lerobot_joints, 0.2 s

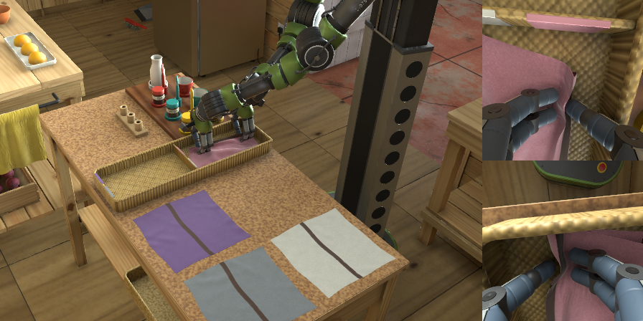R joints -38 7 66 -35 -90 -62, 418 -37 23, 0 3 -100, -26 96 3, 14, tips 0 -16 145, 12 15 146, -12 15 146. L joints -17 28 35 51 -48 90, 579 -8 23, 4 -6 -100, 24 -97 7, 7, tips 0 12 144, 12 -13 146, -12 -13 146. Torso joints 806. Base. Camera 1007 1490 1183, -28 -74 -61, -94 34 3
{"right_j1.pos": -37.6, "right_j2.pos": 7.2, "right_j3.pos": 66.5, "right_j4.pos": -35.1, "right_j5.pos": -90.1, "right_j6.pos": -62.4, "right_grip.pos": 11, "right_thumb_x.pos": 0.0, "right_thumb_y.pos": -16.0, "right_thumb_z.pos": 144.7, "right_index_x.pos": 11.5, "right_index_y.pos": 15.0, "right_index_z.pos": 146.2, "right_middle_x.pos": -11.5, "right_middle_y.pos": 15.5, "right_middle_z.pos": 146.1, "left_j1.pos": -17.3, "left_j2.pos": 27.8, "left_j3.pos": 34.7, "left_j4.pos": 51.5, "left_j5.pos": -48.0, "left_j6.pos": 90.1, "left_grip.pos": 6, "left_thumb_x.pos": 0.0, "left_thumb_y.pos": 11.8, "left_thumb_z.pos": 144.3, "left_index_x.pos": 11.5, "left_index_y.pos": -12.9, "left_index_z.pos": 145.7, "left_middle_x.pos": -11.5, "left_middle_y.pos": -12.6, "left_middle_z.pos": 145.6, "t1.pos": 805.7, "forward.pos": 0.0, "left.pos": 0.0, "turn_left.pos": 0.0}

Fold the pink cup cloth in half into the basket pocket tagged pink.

{"right_j1.pos": -37.6, "right_j2.pos": 7.2, "right_j3.pos": 66.3, "right_j4.pos": -35.1, "right_j5.pos": -90.0, "right_j6.pos": -62.4, "right_grip.pos": 15, "right_thumb_x.pos": 0.0, "right_thumb_y.pos": -18.0, "right_thumb_z.pos": 146.8, "right_index_x.pos": 11.5, "right_index_y.pos": 17.5, "right_index_z.pos": 146.5, "right_middle_x.pos": -11.5, "right_middle_y.pos": 16.8, "right_middle_z.pos": 146.6, "left_j1.pos": -17.4, "left_j2.pos": 27.9, "left_j3.pos": 34.3, "left_j4.pos": 51.7, "left_j5.pos": -47.8, "left_j6.pos": 89.8, "left_grip.pos": 0, "left_thumb_x.pos": 0.0, "left_thumb_y.pos": 4.4, "left_thumb_z.pos": 141.3, "left_index_x.pos": 11.5, "left_index_y.pos": -7.4, "left_index_z.pos": 144.3, "left_middle_x.pos": -11.5, "left_middle_y.pos": -7.1, "left_middle_z.pos": 144.1, "t1.pos": 805.4, "forward.pos": 0.0, "left.pos": 0.0, "turn_left.pos": 0.0}
